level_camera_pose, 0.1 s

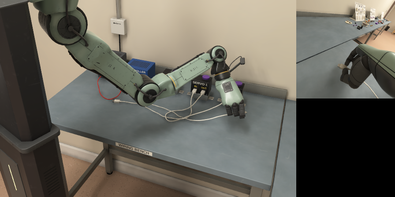R 374 796 1122, 33 94 7, 6 5 -100, 3, tips 22 40 129, 25 70 132, 8 54 76, -14 52 68. Base. Camera 861, 0 54 84, 100 0 0
R593699531533594507506505400003t500500500i500500500m500500500r500500500 B500500500

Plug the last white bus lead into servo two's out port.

R593698535532594512521506402000t504528483i506472479m500499501
